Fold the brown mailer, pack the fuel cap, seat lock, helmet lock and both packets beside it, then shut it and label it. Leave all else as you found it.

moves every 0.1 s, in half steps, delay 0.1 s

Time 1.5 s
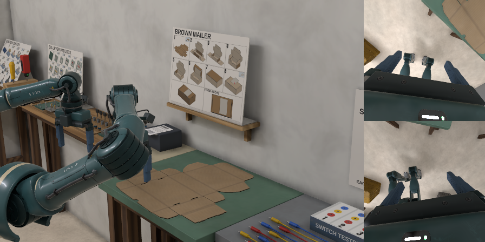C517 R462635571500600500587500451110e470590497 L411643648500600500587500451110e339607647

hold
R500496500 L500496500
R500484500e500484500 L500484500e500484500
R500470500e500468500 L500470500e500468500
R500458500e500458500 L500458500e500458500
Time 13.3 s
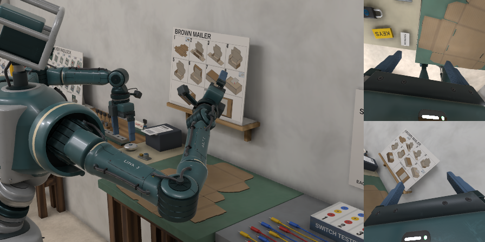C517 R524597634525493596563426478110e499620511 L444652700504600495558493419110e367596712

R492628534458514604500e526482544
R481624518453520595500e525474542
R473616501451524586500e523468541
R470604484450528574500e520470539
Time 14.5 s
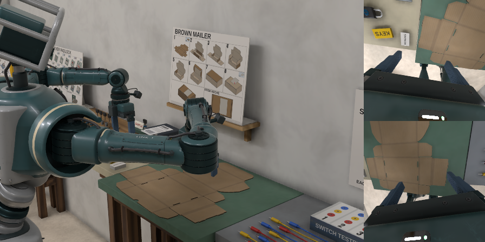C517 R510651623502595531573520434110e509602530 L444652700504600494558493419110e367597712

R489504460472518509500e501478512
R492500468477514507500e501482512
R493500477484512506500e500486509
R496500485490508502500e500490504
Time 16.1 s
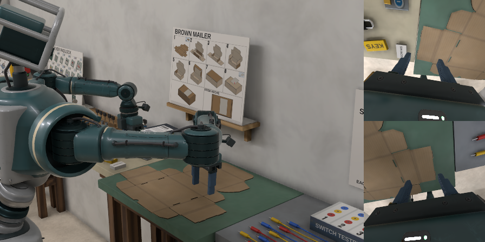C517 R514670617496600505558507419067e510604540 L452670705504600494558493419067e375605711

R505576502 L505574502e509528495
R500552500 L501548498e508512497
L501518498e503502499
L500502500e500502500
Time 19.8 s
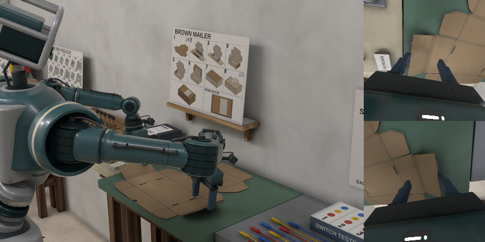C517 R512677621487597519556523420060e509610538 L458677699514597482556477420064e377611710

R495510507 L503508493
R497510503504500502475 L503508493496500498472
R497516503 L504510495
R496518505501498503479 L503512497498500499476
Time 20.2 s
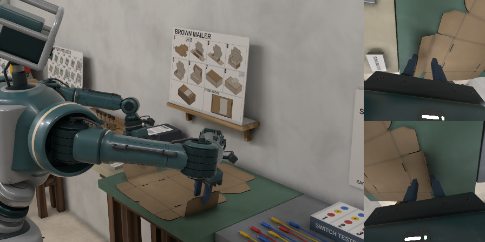C517 R512677622486597521555525421025e509611537 L459678698515597479555475421028e377611710

R496514505 L501510498
R497510503502500501500 L502508496
R495520507 L503522493
R491534511502500501495 L505540489
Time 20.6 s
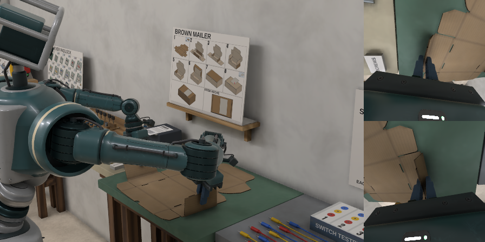C517 R512679622486597521556525421009e509612538 L459679698515597479555474421008e377612710

R491532509501500503492e500508511 L506534492500502500493
L502512495
hold
hold
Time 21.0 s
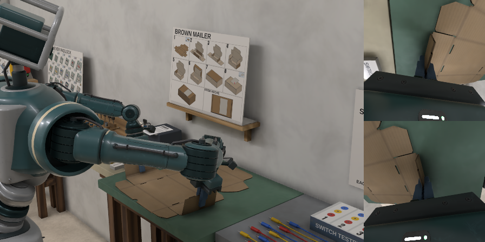C517 R511682623485596522556526421002e509612539 L459684697515597479555474421003e378614709

hold
R492516503488498493500 L497502492510498507500
R489516504478498486500 L491504490520498515500
R488516503473498482500 L492504488522498519500
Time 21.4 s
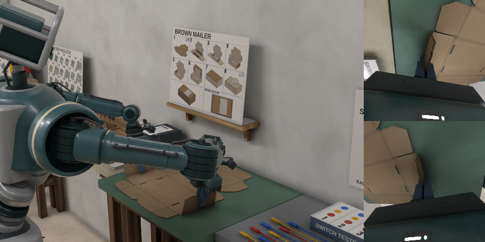C517 R511682624487597519556523421002e509611541 L458685697513598482556478420003e378614709

R487516501475498482500 L492504488524498519500
R485516500475498482500 L490502487524498519500
R485516500475496482500 L490502487522498519500
R487514501475496482500 L490500487522498519500e543484486
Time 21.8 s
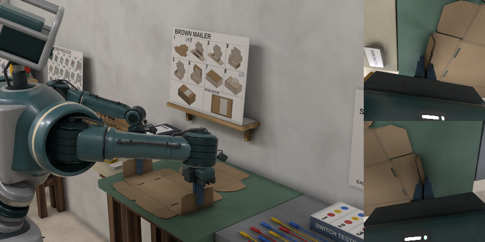C517 R509682624504600496560495420002e509608555 L456685695497600504560505420003e387610707

R486512502477498483500 L490500489524498519500
R486510502477498483500 L491498490524498519500
R486508502477498483500e486494557 L491498491522498519500
R486506502477498483500 L491496491522498519500
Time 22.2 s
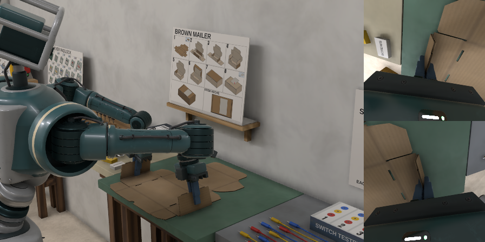C517 R508682625517596480559474424002e508607564 L454685693484597520559526424003e394608704

R488502501478498486524 L491496490523498517524
R491502500488498493500 L497498492515498511500
R495502502 L500500496
hold
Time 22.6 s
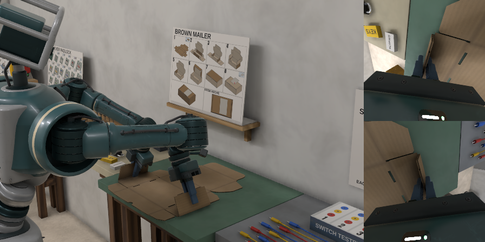C517 R506682625528590466556456430017e504607575 L452684692473590534557544430018e402608700

hold
R500500500500500500500
R501500498502500501510 L500502500496500498510
R506500492511500509500 L495500507488500493500
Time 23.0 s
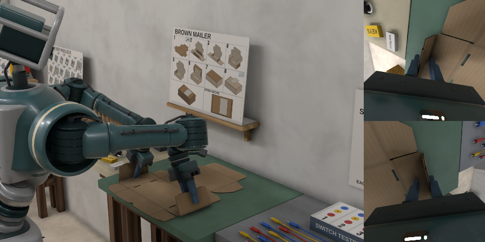C517 R505682625527590466557457430027e505607574 L452684692473590534557544430026e402608701

R513498486521500518518 L490496513479500484520
R516494483525500522500 L486492516475500478500
R516492483525500522511 L486490518473500477512
R516492483526500520500 L486488518472500479500
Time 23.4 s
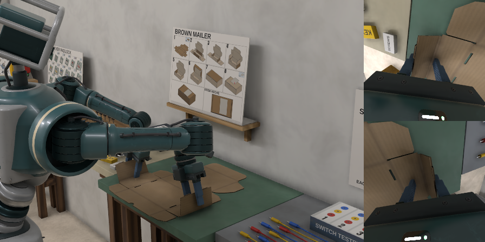C517 R508682622517596478561473425046e508606563 L450683694483596522560528425047e392607706

R514494482528500521512 L488488517474500480511
R512494479527500523500 L485486513475500478500
R504494476523500521500e500500426 L479486508476500481500
R475494463515500511500e497494433 L458492481484500486500e434494510
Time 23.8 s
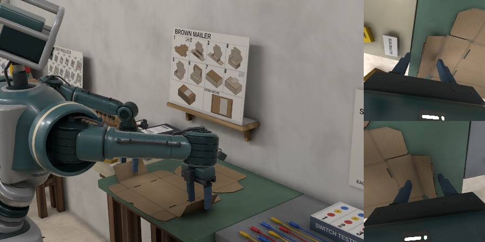C517 R511680618499600501563502422067e510607542 L446680698501600500563499422066e372608711

R446498448505500504500e494498438 L440498454493500495500
R429498442e493498442 L431500439
R426500450e493500457 L438502438
R430510484e499504497 L470510439
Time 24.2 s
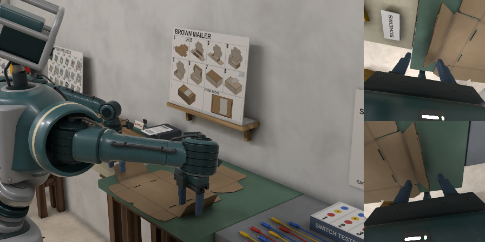C517 R501679608495600506563507423067e509607532 L435679690505600495562493422066e362607712

R436518520 L506518437
R444522547 L534522438
R453522556 L545518443
R472512538 L531510465
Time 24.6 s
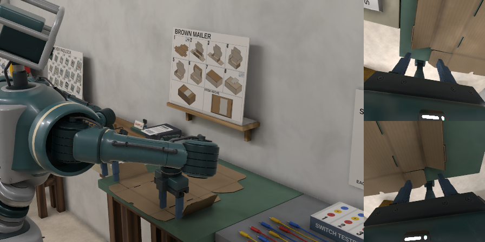C517 R485683612495600505563507423067e510610542 L436683674505600495562493422066e371610711

hold
R500500500 L501500498
hold
hold
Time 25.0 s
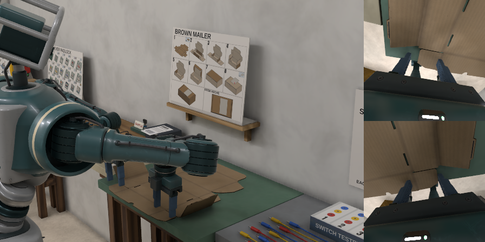C517 R483684616495600505563507423067e509611544 L438684671505600494563493422066e373611711

R500500500
R502500496 L502502496
R506502487 L506504487
R506510485500502500500 L507512484
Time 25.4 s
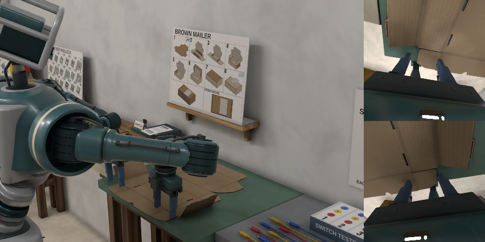C517 R484684614495600505563507423067e509611542 L439684670505600494562493422066e374611711

R503520493 L504520491
R499520502 L502520495
R492512508 L505510493
R491506511 L509506491
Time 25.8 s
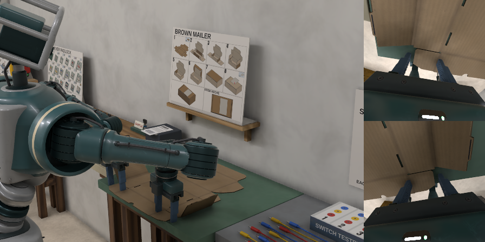C517 R484687614496600505562506422068e509612542 L440687669504600496563494422068e376613710

R486504516 L513504486
R486504516 L513504486
L509504491
L505504493497502497500
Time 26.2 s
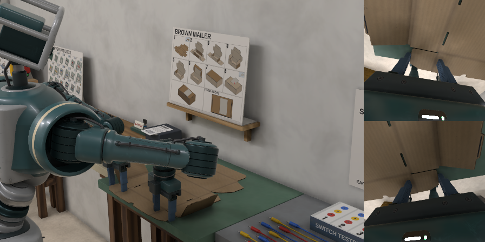C517 R483687615497600504562505422068e509613545 L441687667503600496563495422068e378613709

hold
hold
R495496507 L507496494
R495488507 L507488494
R494478508e503484497 L508480492
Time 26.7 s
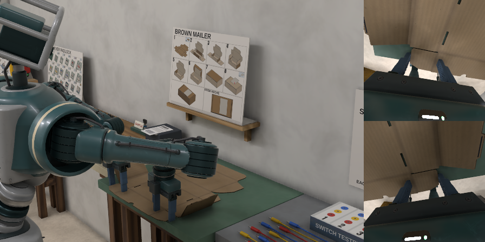C517 R483686615496600504562505422069e509612545 L441687667503600496562495422068e378613710

R491474509 L509476489
R490474513 L510476487
R487474514 L511476485
R484476517 L514476482e514488498
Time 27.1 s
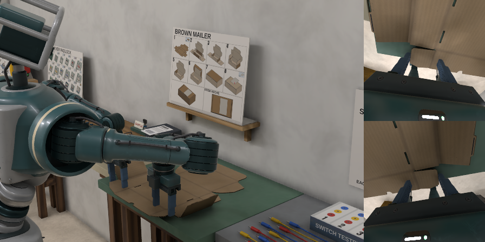C517 R482682616496600504562505422069e510610545 L442682667503600496562495422069e379611710

R486480516 L514476482e514486498
R496490505 L505488493
R507500490 L491500509
R515502480 L483504519
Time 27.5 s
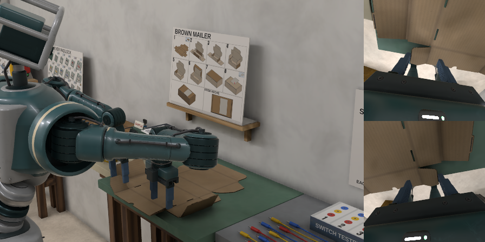C517 R481678617496600504562506422067e510608545 L443678665504600496562494422067e379609710

R516504479 L484504521
R510528487 L493528512
R501552498 L499552502
R493542510 L507544490
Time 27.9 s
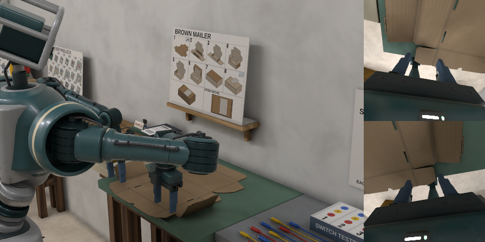C517 R484680614495600505562507422067e510609541 L440681669505600495562493422066e375610711

R488520517 L514518484
R489498515504500502500 L512496488497500497500
R491486509507500505500 L509484491493500495500
R490476513512498507500 L510476487489500491500
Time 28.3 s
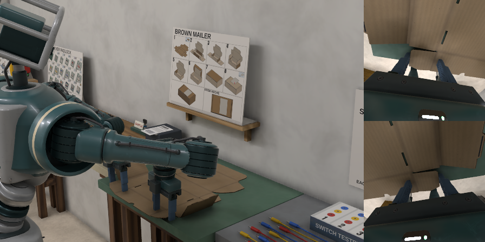C517 R482685616495600506562508422069e509612543 L442686667505600494562492422068e377613710

R486472516517498512500 L511474485485500489500
R486470518520500515500 L512472483482500486500
R486474518520500515483 L511474481481500483484e472494505
R490488513513500510500 L508486486487502490500
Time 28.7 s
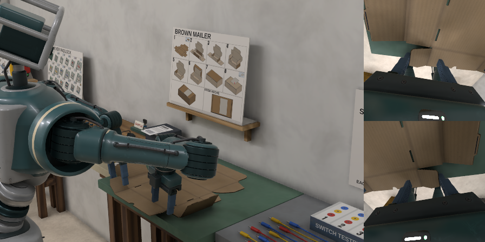C517 R481679618487598516561521424067e509611538 L443680664513598484561479424067e372612711

R495500507507500505475 L504496495493502495471
L503504499
R499504502500500500478 L500506500500500500475
R500506500 L501506498
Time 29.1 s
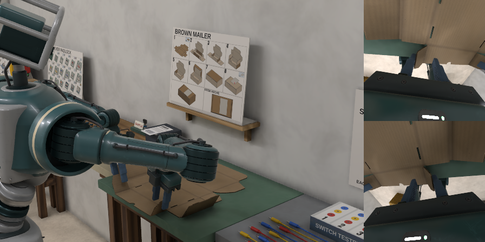C517 R480679619484597520560526425033e509612537 L444679663517597480560474424034e371612711

R498506499500500500480 L503506499500500500479
R497506501 L503506499
L501508498
R499504502500500500497
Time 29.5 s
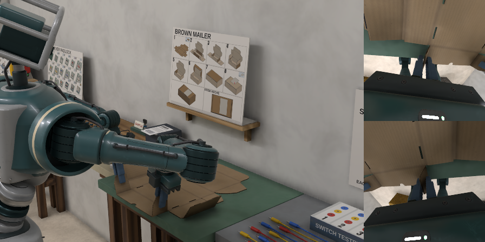C517 R479680619484597520560526425008e509612537 L444680663517597480560474424007e372612711

R499502502
R499500502500500500506e502494501
R500500500502500501495e501490503 L500500500500500500494
R500500500e500496500
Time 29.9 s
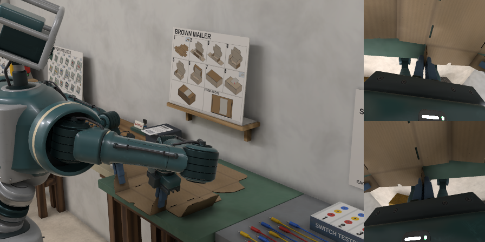C517 R479680620484597520560526424006e509612538 L444681663516597480560474424006e372613711

hold
hold
hold
hold
R495498507497500497514 L505498493503500503515
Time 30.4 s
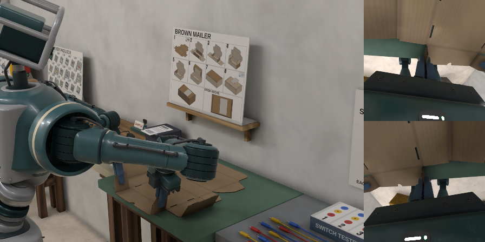C517 R479680619484597520560526425002e509611538 L444681663516597480560474424002e372613711

R490496513493500495519 L510496487507498505519
R485494520 L516494479
R484496521500498500532 L517496477498500499522
R480496526510498507500 L519494476490500493500
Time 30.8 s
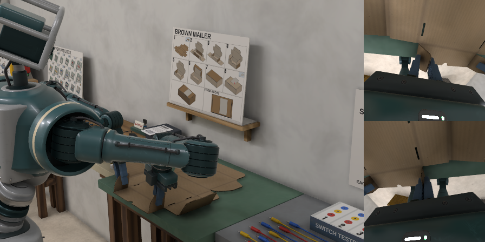C517 R477679623486597517561522424010e509611544 L447680659514597483561478424030e378613710

R479496528518500514530 L522496475484500486510
R478500525522500519500 L522500475478500481500
R481506524524500519500 L520506474474502480500
R481514522520500515500 L519514476480500485500
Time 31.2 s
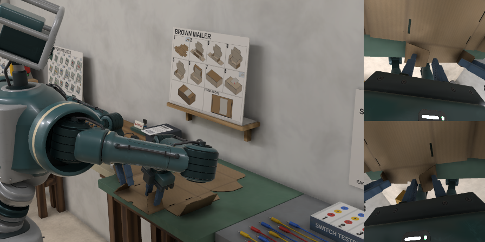C517 R472679629474591532558541429040e509615541 L452680654525591468557459428040e374617710

R484520521511500509500 L517520477489500491500
R490514513505500504500 L510514487
R496500505 L502500496
R502472495498500499500 L496472505502500501500e500480504
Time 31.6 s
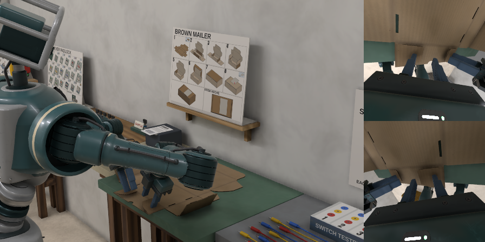C517 R470682631471588536556547431040e508618541 L454682651529589464555453431040e374619709

R507444488493500495504 L491446511507500503504e498460510
R512438483493502486500 L486440518516498503500
R513450480493504475500 L483448519523496502500
R515470476496506465500 L481468518534494497500
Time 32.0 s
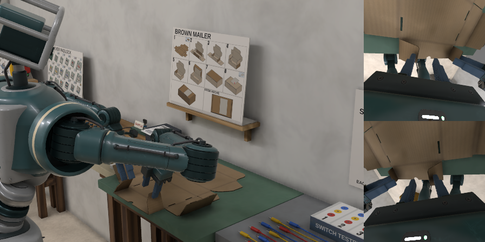C517 R472671629478592533558540429044e509613540 L451671653528592472556460427044e374613710

R515488476496506459500 L481488518544494495503
R515498476497508453500e504480526 L483498519547492492500
R516502479498508451506 L484502521548492491503
R516502479498508451500 L480502520548492491500
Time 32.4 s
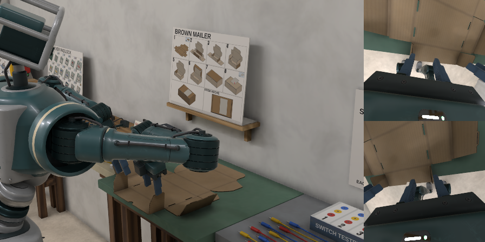C517 R475669623515594531564514424048e510607545 L447669658534594508559485421050e379608710

R514500478499508453500 L481500518545492492500
R508500486500504471500 L488500512528494495500
hold
hold
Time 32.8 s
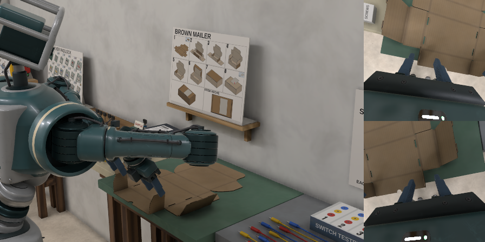C517 R477669620536588529563500422050e510608551 L444669661537588530562500422050e386608708

R500500500500500500500
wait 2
R501524507509500491490 L503524508509500489490
R504548515516500479480 L504548515518500479480e500536496
R503558519520500474500 L503558517519502476500e499542493
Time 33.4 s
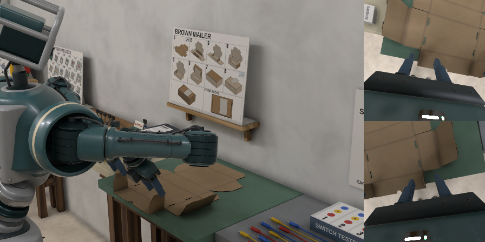C517 R478671620539586532563500422046e510609552 L445671662540586532563500422048e386610708

R501550518519500476463 L504552515519502476461e500544491
R499530508513500486500 L501532507511500485500e501528494
R499510502
hold
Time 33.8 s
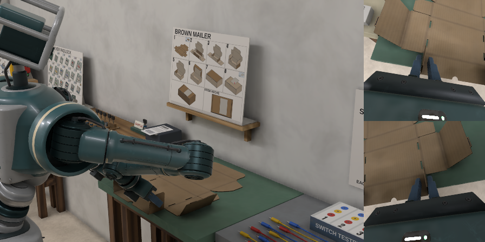C517 R478681624552574542563500422008e507619557 L445681665552574542562500422008e386618706

hold
hold
R500500500497500501500 L500500500499500502500
R504498502491500511500 L504498502491500511500
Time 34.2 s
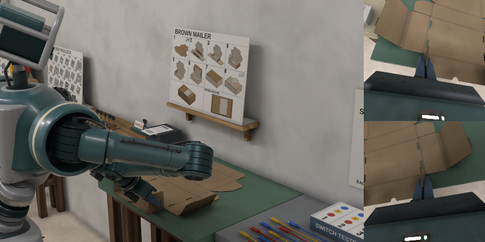C517 R478681624552575542563500422002e507619557 L445681665552575541562500422002e386618706

R507496505481500522500 L505496504483500523500
R507494505479500528500e509464491 L507494505479500528500
R507494505479500528500 L506494507477500527500
R507496505477500527500 L506496507477500527500
